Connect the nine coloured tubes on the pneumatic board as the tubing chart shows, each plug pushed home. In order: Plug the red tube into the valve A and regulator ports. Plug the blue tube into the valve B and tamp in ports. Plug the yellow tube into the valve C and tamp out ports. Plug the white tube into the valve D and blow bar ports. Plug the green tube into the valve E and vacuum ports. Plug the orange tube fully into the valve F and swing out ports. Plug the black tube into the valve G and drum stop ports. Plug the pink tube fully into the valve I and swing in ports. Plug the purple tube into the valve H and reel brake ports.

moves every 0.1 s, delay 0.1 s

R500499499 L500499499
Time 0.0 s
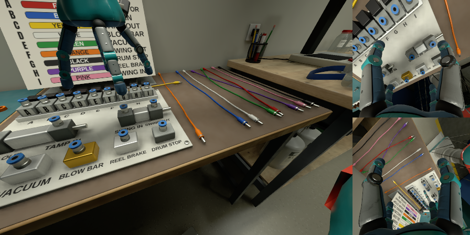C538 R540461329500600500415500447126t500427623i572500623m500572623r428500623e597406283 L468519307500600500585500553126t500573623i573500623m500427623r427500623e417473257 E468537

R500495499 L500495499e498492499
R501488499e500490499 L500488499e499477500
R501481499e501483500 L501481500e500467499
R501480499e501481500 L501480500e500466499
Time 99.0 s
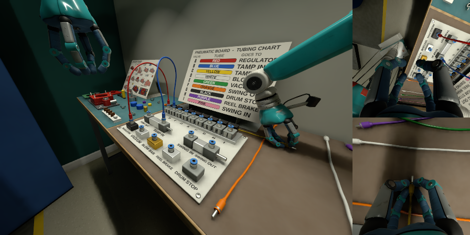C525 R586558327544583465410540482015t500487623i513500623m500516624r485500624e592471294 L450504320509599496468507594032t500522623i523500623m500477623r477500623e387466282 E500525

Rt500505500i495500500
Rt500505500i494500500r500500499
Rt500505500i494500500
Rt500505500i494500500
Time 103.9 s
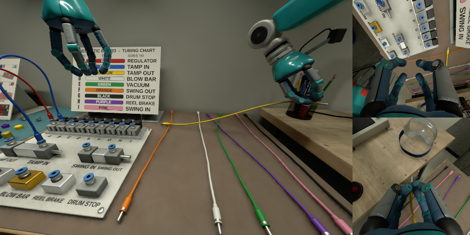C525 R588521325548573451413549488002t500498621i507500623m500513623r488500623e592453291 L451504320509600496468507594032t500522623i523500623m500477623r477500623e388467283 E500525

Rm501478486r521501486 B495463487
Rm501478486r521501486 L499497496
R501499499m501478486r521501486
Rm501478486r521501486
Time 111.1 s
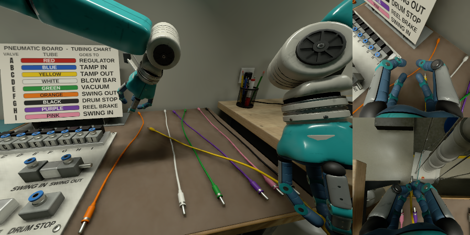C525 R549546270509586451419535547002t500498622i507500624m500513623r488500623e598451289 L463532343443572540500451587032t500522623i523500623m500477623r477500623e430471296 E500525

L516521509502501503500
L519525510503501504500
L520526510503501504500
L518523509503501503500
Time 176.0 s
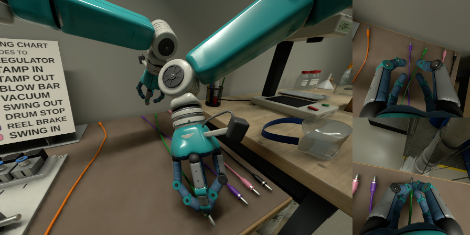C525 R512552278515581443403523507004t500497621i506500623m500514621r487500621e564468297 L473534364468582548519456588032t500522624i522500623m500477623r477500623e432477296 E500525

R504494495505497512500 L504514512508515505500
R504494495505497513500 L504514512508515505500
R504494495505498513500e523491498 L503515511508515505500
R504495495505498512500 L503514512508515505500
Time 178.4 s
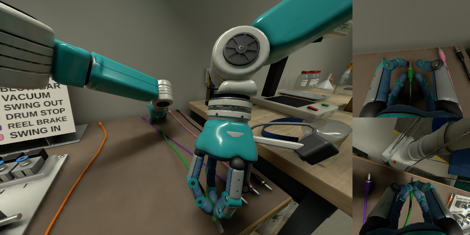C525 R515548275488589456401486500004t500497621i506500623m500514621r487500621e583463296 L475558381476564573553445565030t500522624i522500623m500479622r479500622e444495292 E500525

hold
Lm500497502r497500501
Lt500494500i494500500m500503501r503500501
hold
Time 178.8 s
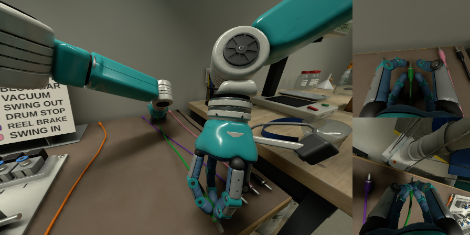C525 R515548275488589456401486500004t500497621i506500623m500514621r487500621e583463296 L475558381476564573553445565029t500522624i522500623m500479622r479500622e444495292 E500525

Lt500494500m500504501r504500501
Lt500494500i494500500m500504501r504500501
Lt500494500i494500500m500504501r504500501
Lt500494499i494500499m500498500r499500500
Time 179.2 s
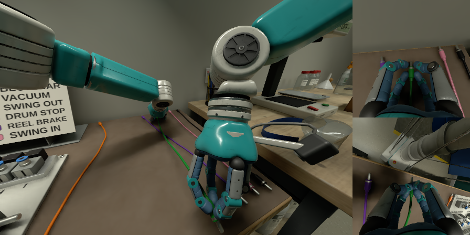C525 R515548275488589456401486500004t500497621i506500623m500514621r487500621e583463296 L475558381476564573553446565017t500514624i516500624m500484623r484500623e444495292 E500525

Lt500494500i494500500
Lt500494500i494500500
Lt500495500i495500500
L499500499t500495500i494500500m500498501
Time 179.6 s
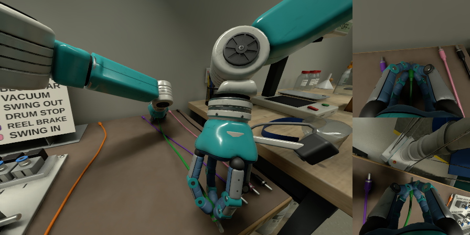C525 R515548275488589456401486500004t500497621i506500623m500514621r487500621e583463296 L475558381476564573553446565010t500507624i509500624m500484622r484500623e444495291 E500525

Lt500497499i496500498m500501500r501500500
Lt500493495i489500493m500508496r509500496
Lt500488491i481500487m500516492r516500492
Lt500485489i477500483m500520488r521500488
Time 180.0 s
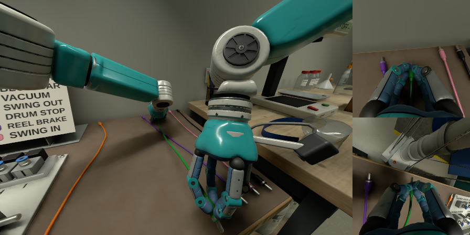C525 R515548275488589456401486500004t500497621i506500623m500514621r487500621e583463296 L475558381476564573553446565006t500505623i507500623m500485622r485500622e444495291 E500525

hold
hold
hold
Rr517501490
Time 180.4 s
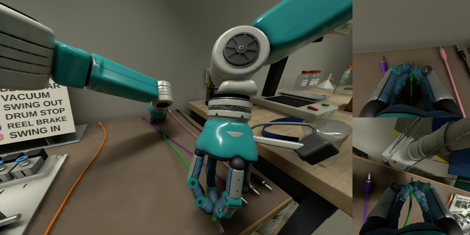C525 R515548275488589456401486500004t500497621i506500623m500514621r487500621e583463295 L474558381476564573553446565003t500503621i507500623m500487621r487500622e444495291 E500525

Rr517501490
Rr517501490
R500496499r517501490 L500495498
R500492499r517501490 L501487494
R500487500501500500500r517501490 L502477491500499499500t500490494i481500487m500515492r515500491
R500483501502500501500m501482489r517501490 L503471488498498497500t500492495i484500490m500512494r512500493
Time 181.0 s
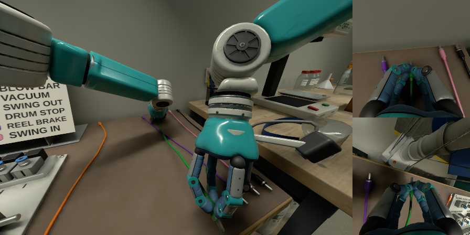C525 R515546275488589456401486500004t500497621i506500623m500514621r487500621e583461295 L475555379476564573552446566003t500503621i507500623m500487621r487500622e440491293 E500525

R501483502504500502500m501482489r517501490 L502472488495496495500e485477505
R503487505506500502500m501482489r517501490 L500476491492495492500e491480506
R504490507507500503500m501482489r517501490e507485495 L500481494490494489500
R504492507507500504500m501482489r517501490 L498484496489493488500
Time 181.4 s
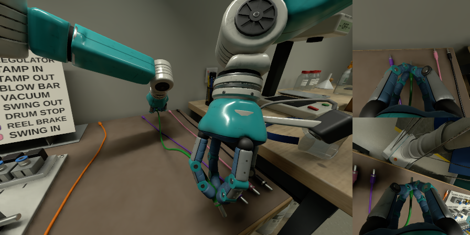C525 R515540277485591462401484499004t500497621i506500623m500514621r487500621e586455293 L475545375478573565543447573003t500503621i507500623m500486621r487500622e434483295 E500525

R503493507508500504500m501482489r517501490 L497486496488492488500
R504493507508500504500m501482489r517501490 L498487497488492487500
R504493508508500504500m501481489r517501490 L498487497488492487500t500494497i488500493m500509496r509500496
R504493508509500504500m501481489r517501490 L497486497488492488500t500497498i492500495m500505498r505500498
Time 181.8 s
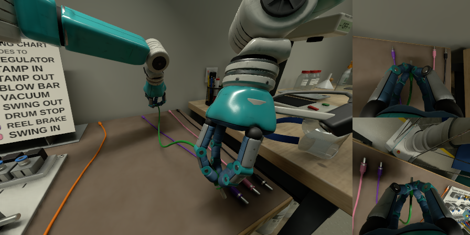C525 R517538281479594473403478496004t500497621i506500623m500514621r487500621e591450291 L475540373487586549524455586003t500503621i507500623m500486621r487500622e433480295 E500525

R504493507509500503500m501481489r517501490 L497486497488492488500
R504493507508500504500m501482489r517501490 L497487496488492487500t500496498i490500495m500506497r507500497
R503493507508500504500m501482489r517501490 L497487496489492487500t500494497i489500494m500508496r508500496
R504493508508501504500m501482489r517501490 L497487497489492488500
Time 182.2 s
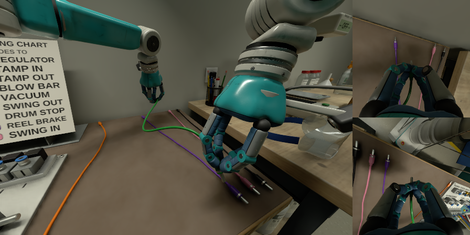C525 R518535285474595485404473493003t500497621i506500623m500513621r487500621e595446288 L474535372500595532505468595005t500504622i508500623m500486622r486500622e433479295 E500525

R504493508508501504500m501482489r517501490e507489493 L498487497489493488500t500493496i486500492m500510495r511500495
R504493508509500504500m501481489r517501490 L498486496489492488500t500492495i485500491m500511494r512500494
R504493509509500504500m501481489r517501490 L496486490489491488500t500495497i489500494m500507497r508500496
R505492512508500504500m501481489r517501490 L495485482490490489500
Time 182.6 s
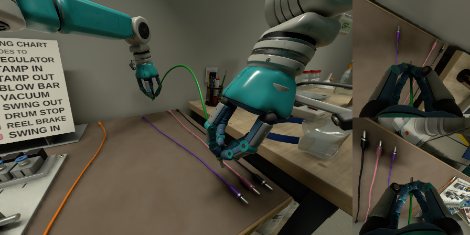C525 R520533289468595497406468490003t500497621i506500623m500513621r487500621e598442285 L473529370514598517489485598003t500503622i507500623m500486622r486500622e433477296 E500525

R506492515508500503500m501481489r517501490 L493483473491489490500
R507491517508500503500m501481489r517501490 L492481465492489491500
R507490519508500504500m501481489r517501490 L490481458493488492500t500493496i486500492m500511495r511500495e445501491
R509490521509500504500m501481488r517501490 L490481452492486492500t500491495i483500490m500513493r513500493
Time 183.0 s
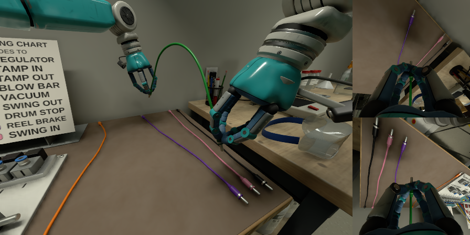C525 R522530296463592508408464486003t500497621i506500623m500513621r487500621e604441282 L471523358527596508472500596004t500503622i508500623m500486622r486500622e412478293 E500525

R510490523509500504500m501481488r517501490 L491481449492485492500t500490494i481500488m500515492r515500492
R509490523509500504500m501481488r517501490 L490480449492486492500t500489493i479500486m500517490r517500490
R509490524509500504500m501481488r517501490 L490479449492486491500t500488491i477500484m500519488r519500488
R509489524509500504500m501481488r517501490 L489479449491485491500
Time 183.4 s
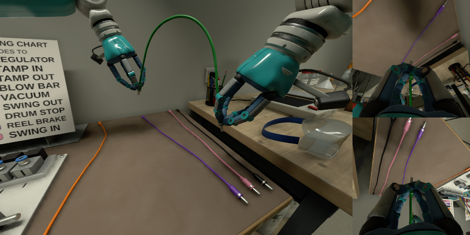C525 R526526307457588520410461481003t500497621i506500623m500513621r487500621e610442279 L467514336537593505453514587002t500501621i507500623m500486622r487500622e392478285 E500525

R510489523509500504500m501481488r517501490e511500492 L489479450491485492500t500489492e464495475
R509489522509500504500m501481488r517501490e509500493 L490479452492486492500e467493474
R508490519508500504500m501481488r517501490 L492481457493488493500e472494477
R506492514506500503500m501481488r517501490 L494486467495491494500e479497481
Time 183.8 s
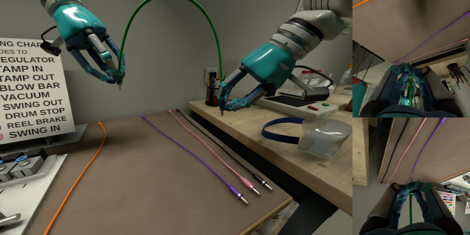C525 R530522318452582531413458475003t500497621i506500623m500513621r487500621e614443276 L462506315547588504438530572001t500500620i507500623m500486622r487500622e377476274 E500525

R504494510m501481488r517501490 L497491479497495496500e488497488
R501496505502500500500m501481488r517501490 L498495490498498498500t500490493i478500485m500518489r518500489
Rm501481488r517501490 Lt500494496i483500490m500513493r513500493
Rm501481488r517501490
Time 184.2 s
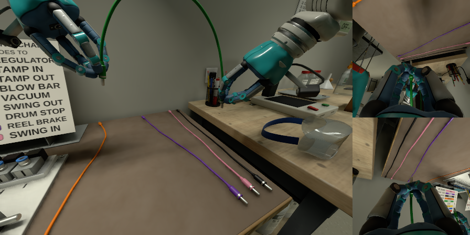C525 R531521322450579535414457473003t500497621i506500623m500513621r487500621e615443275 L461504308551586504435536567001t500500620i507500623m500486622r487500622e373476271 E500525

Rm501481488r517501490
Rm501481488r517501490
Rm501481488r517501490 B499500504
Rm501481488r517501490 B498500512
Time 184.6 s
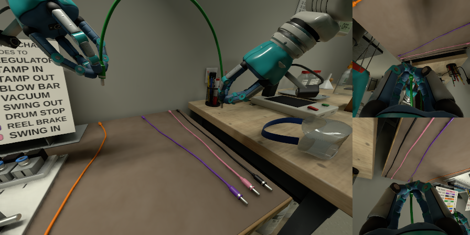C525 R531521322450579535414457473003t500497621i506500623m500513621r487500621e615443276 L461504308551586503435536567001t500501621i508500623m500486622r487500622e373476270 E500525

R500498498m501481488r517501490 B496500524
Rm501481488r517501490 B493501535
R499498498m501481488r517501490 B492502544
Rm501481488r517501490 B490503553
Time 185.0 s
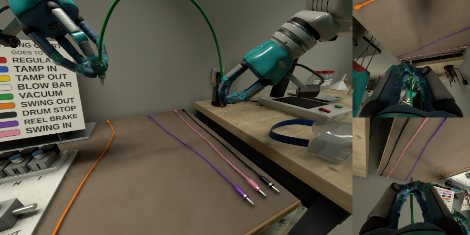C525 R531521321450579535414457473003t500497621i506500623m500513621r487500621e614443277 L461503308551586503435536567001t500501621i508500623m500486622r487500622e373476268 E500525

Rm501481488r517501490 L499500500 B488504562
Rm501481488r517501490 B487505573
R499498499m501481488r517501490 B487507581
Rt500510493i480500486m501483489r515501491 L499498500500499500500 B486509588
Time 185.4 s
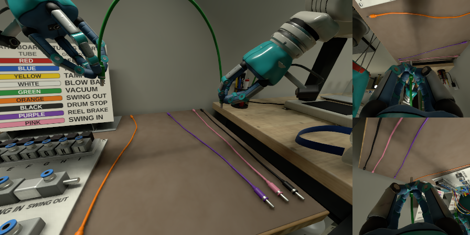C525 R531521322450579535414457473003t500497621i506500623m500513621r487500621e613443278 L461504308551586503435536567001t500501621i508500623m500486622r487500622e372476267 E500525

R499499501499499500500t500507496i485500491m501487493r511501495 B484510593
Rm501487493r511501495 B483512597
Ri485500490m500488494r512500493 B483515599
Rt500508495i484500490 B484517601
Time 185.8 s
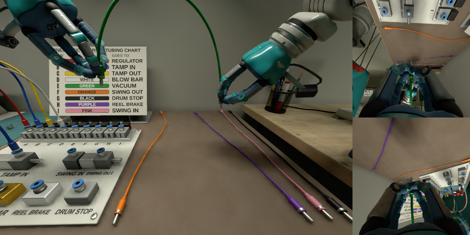C525 R530521322450580534414457473004t500496622i507500623m500513621r487500622e613443278 L461503308551586504434536566001t500501621i508500623m500486622r487500622e372476267 E500525

R499499501t500509494i483500489m500487493r514500492 B485519601
Rt500511493i481500487m500485491r516500491 B486521597
Rt500512492i479500485m500483490r518500489 B487524591
Rm500482489 L500498499 B489526586
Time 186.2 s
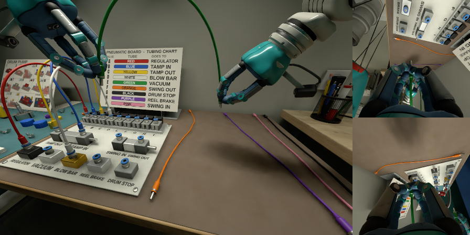C525 R530521322450580534414457473004t500496621i506500623m500513621r487500622e613443278 L461504308551586504434536566001t500501621i508500623m500486622r487500622e372476267 E500525

Rt500512492 B492528579
B495529570
B498531557
R501499500 L501499500 B500532540
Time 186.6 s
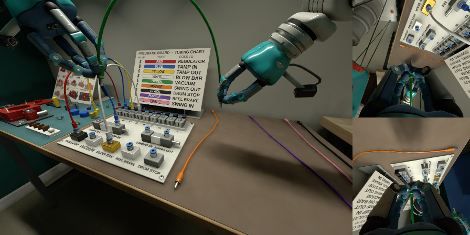C525 R530521322450580534414457473003t500497621i506500623m500513621r487500622e613443278 L461503308551586504434536566001t500501621i508500623m500486622r487500622e372476268 E500525

B502534522
R502498498500501501500 L502499500500501500500
R501498498
hold
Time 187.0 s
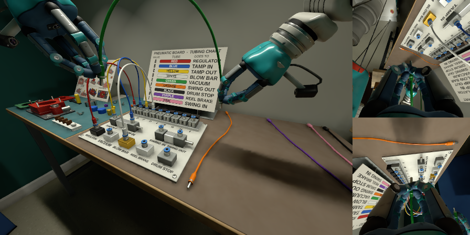C525 R531521321450579534414457474003t500497621i506500623m500513621r487500622e615443275 L461504308551586503435536567001t500501621i508500623m500486622r487500622e373476270 E500525

hold
hold
hold
hold
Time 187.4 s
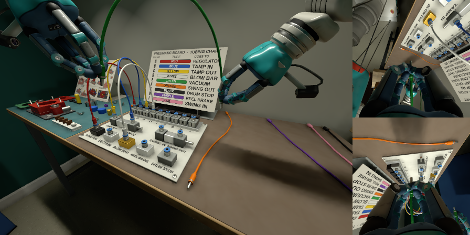C525 R531521321450579534414456474003t500497621i506500623m500513621r487500622e615443275 L461504308551586503435536567001t500501621i508500623m500486622r487500622e373476271 E500525

hold
hold
B500500500
hold
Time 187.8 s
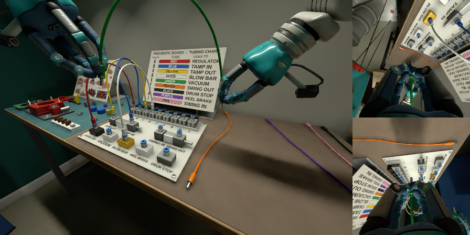C525 R531521322450579534414457474003t500497621i506500623m500513621r487500622e615443275 L461504308551586503435536567001t500501621i508500623m500486622r487500622e373476270 E500525

hold
R501498498 L501498498
hold
R499500501 L500500501500499500500
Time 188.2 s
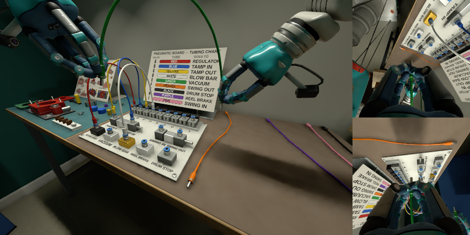C525 R531521321450579534414456474003t500497621i506500623m500513621r487500622e615443275 L461504308551586503435536567001t500501621i508500623m500486622r487500622e373476271 E500525

R493500505 L496503502501497499500
R485502513 L491509505501493499500
R477505523 L488514510501489498500
R471507529501500501500 L486518514501485497500
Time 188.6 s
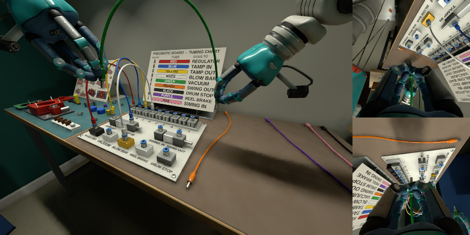C525 R526522326450579534414456474003t500497621i506500623m500513621r487500622e609445281 L459507310552585508430536562001t500501621i508500623m500486622r487500622e371478268 E500525

R468507532 L484520515501483497500
R467507533501500501500 L483522515502483497500
R466507534501500501500 L483522516502483496500
R466508534 L483522516502483496500
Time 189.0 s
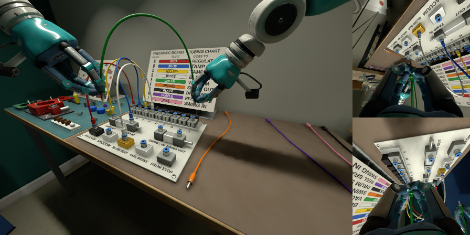C525 R512526340448578534415456473003t500497621i506500623m500513621r487500622e594452291 L452516317552582523419539544001t500501621i508500623m500486622r487500622e366482261 E500525

R467508534501500501500e463523516 L483522516502483497500
R467507534 L484522516502482497500
R467506534502501501500 L484521516502483497500
R468508533 L486522515501484497500
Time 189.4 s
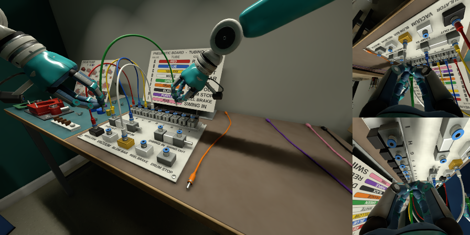C525 R497530355447578535415455473003t500497621i506500623m500513621r487500622e577465296 L445527325548579538412543523001t500501621i508500623m500486622r487500622e364487257 E500525

R470509530501500501500 L490524514501487497500
R475511524 L495524511501491498500
R483513516 L498521507501495499500
R490512509t500510493i480500486m500484490r517500490 L500517503501498500500
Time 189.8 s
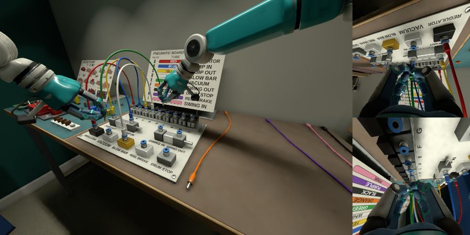C525 R485536367447577535416454472003t500497621i506500623m500513621r487500622e561478296 L441538331544577547411546508001t500501621i508500623m500486622r487500622e365494256 E500525

R496509504t500506497i486500492m500490495r510500495 L500512500
R499505500t500503498i490500494m500494497r507500497 L500506499
hold
R501499499t500505497i489500493m500493496r508500496 L500499499
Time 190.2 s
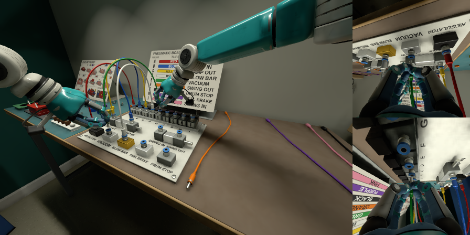C525 R483540368447577535416454472005t500496622i507500623m500514622r487500622e557481296 L441543332543577547411545508001t500501621i508500623m500486622r487500622e366496256 E500525

Rt500507496i486500492m500490495r510500495
Rt500509495i484500490m500488494r513500493
Rt500509494i483500489m500487493r514500492
Rt500510493i481500487m500485491r515500491
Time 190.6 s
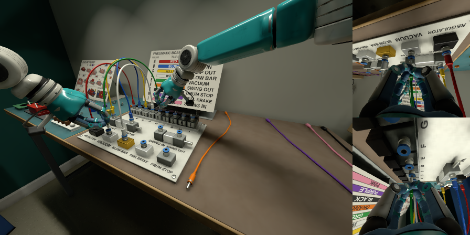C525 R483540368447577536416454472004t500496622i507500623m500514621r487500622e558481296 L441543332543577547411545508001t500501621i508500623m500486622r487500622e366496256 E500525

Rt500511492i479500485m500483489r517500489
Rt500511492i478500484m500482489r518500488
R499499500t500508495i482500488m500486492r514500492 L500499499
R498500500t500503498i489500493m500492496r508500496 L499501498
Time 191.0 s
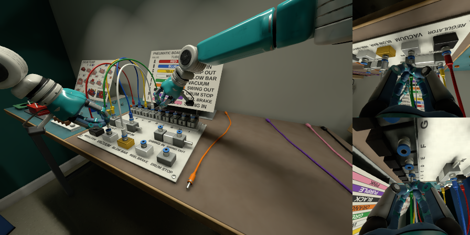C525 R483540368447577536416454472003t500498620i507500623m500514621r487500621e557482296 L441543332543577547411545508001t500501621i508500623m500486622r487500622e366496256 E500525

R497502499t500502499i490500494m500494497r506500497 L498502498
R499503499 L499502499
R500503499t500505498i488500493m500492496r508500496 L500502499
R500502499t500507496i485500491m500489495r511500494 L501502499
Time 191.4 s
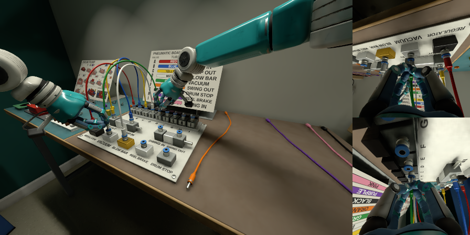C525 R483542369447577536416454472005t500496621i507500623m500514621r487500622e556483295 L440545332543577547411545508001t500501621i508500623m500486622r487500622e366497256 E500525

Rt500508495i483500490m500487494r513500493 L500501499
R500500499t500509494i481500488m500485492r515500492
Rt500510493i479500486m500483490r517500490 Li482500489
Rt500511493i478500485m500482489r518500489 Lt500491494i480500487m500516491r516500491
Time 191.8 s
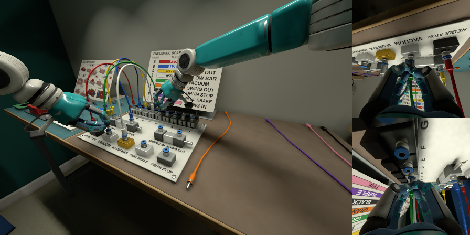C525 R482542369446576536416454472003t500497621i507500623m500514621r487500621e556483295 L440545332543576548411545508001t500501621i508500623m500486622r487500622e366497256 E500525

Lt500489493i477500484m500518489r519500489
R501501499 L500500499m500519489r519500488
R502503498 L500502499
R502505497 L500504499
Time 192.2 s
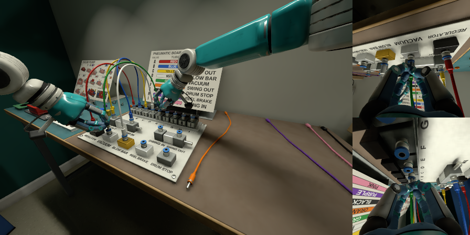C525 R482542369446576536416454472002t500498620i507500623m500514621r487500621e556483295 L440545332543576548411546508001t500500620i507500623m500486622r487500622e366497256 E500525

R501506498 L499506498
R501506498
L500503499
hold
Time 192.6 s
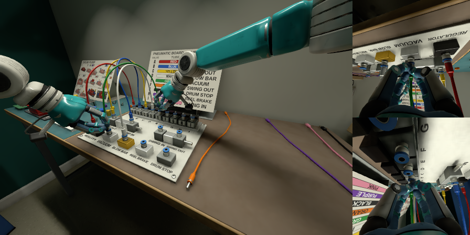C525 R483543368446576536416454472002t500499620i507500623m500514621r487500621e557484296 L440547332543576548411546508000t500500620i507500623m500486622r487500622e366498255 E500525

R500503499
hold
hold
hold
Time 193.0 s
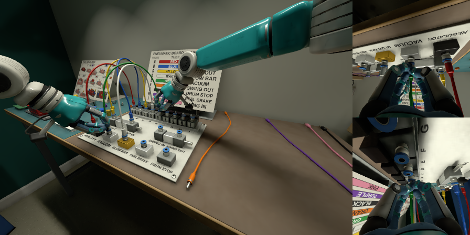C525 R483544368446576536416454472002t500499620i507500623m500514621r487500621e556484296 L440547332543576548411546508000t500500620i507500623m500486622r487500622e366498255 E500525

R501506499t500512491i474500480m500478486r523500485 L500506499t500487490i473500479m500523485r523500484
R501510499t500520482i464500465m500467473r533500472 L499509499t500479481i463500464m500534472r534500471
R501513498t500522479i462500460m500465468r535500468 L499512499t500477478i461500459m500536467r536500467
R501515498m500464468r536500468 L500514498
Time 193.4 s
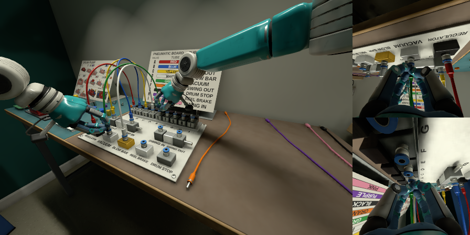C525 R483544369446576537416454472001t500500619i506500622m500514621r487500621e556485296 L440548332544576549412546508000t500499620i507500623m500486622r487500622e366499255 E500525

R501516498 L499516498m500537466
R501514498t500521481 L499514498
R500515498 L500514498
L500515499
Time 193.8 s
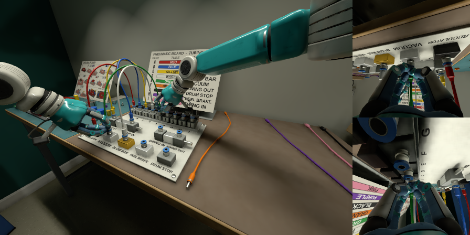C525 R483546369445575538416453472000t500500619i506500622m500514621r488500621e556487296 L439549332544575550412546509000t500499619i507500623m500486622r488500621e366500255 E500525

hold
L500515498
hold
R500514498 L500514498
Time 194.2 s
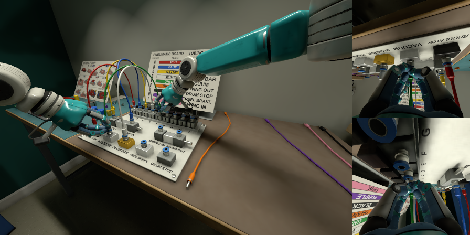C525 R483546369445575538416453472000t500500619i506500622m500514621r488500621e556487296 L439549332544574550412546509000t500499619i507500623m500486622r488500621e366500255 E500525

R500508499 L500508499
R499503499 L500502499
R499501499 L501501499
Lr536500466
